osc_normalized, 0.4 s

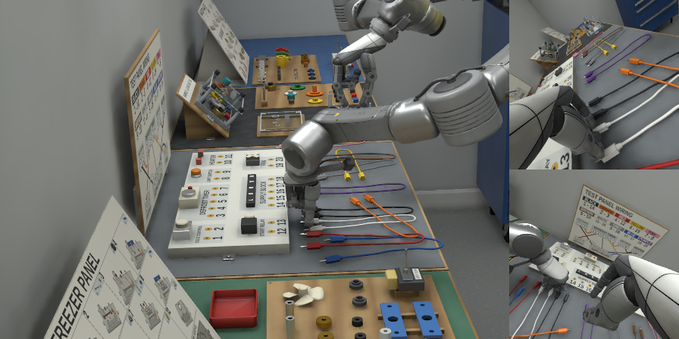R 505 68 238, 2 17 -99, 99 -10 0, 11, tips 15 31 135, 16 69 136, 6 47 81, -11 43 72. L 616 178 7, 1 0 -100, -13 99 0, 0, tips 18 -39 122, 19 -61 123, 7 -47 70, -11 -45 62. Base. Camera 665 1831 734, 3 -94 -34, -100 -2 -5

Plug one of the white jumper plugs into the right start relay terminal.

[0.057, 0.064, 0.042, 0.102, -0.127, 0.000, 0.79, 0.000, 0.000, 0.000, 0.000, 0.000, 0.000, 0.000, 0.000, 0.000, 0.000, 0.000, 0.000, 0.002, 0.002, 0.148, -0.012, 0.086, 0.071, 1.00, 0.003, -0.014, -0.003, 0.006, 0.018, -0.009, 0.000, -0.006, 0.004, 0.000, 0.001, 0.007, 0.000, 0.000, 0.000]
